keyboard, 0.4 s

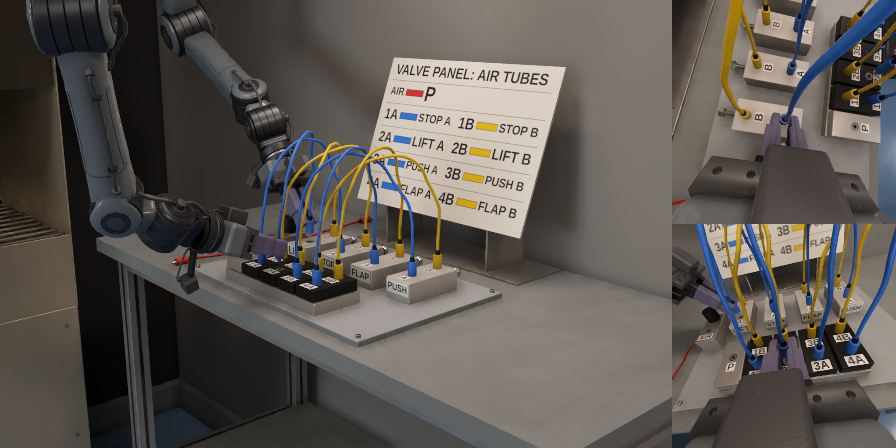R -104 381 1313, 72 35 60, 64 1 -77, 13. L -59 387 1510, 38 80 -46, -77 0 -64, 13. Base. Camera 472, 0 25 97, 100 1 0

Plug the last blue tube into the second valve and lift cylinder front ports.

R> a1 f12 x13 L> a1 f11 w1 x13
